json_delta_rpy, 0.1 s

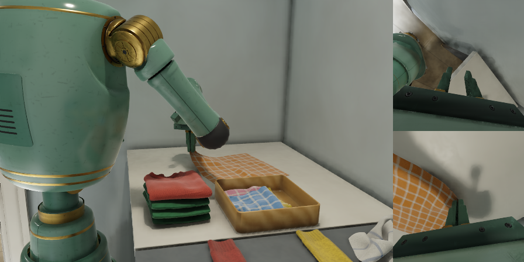R 421 -197 859, 5 -1 -100, -11 99 -2, 2. L 360 93 862, 35 -2 -94, 89 -30 34, 30. Base. Camera -659 -782 1222, 86 45 -24, 46 -89 1

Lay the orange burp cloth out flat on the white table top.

{"right": {"position": {"x": -5.6, "y": 10.7, "z": -2.0}, "grip": 0.04}}
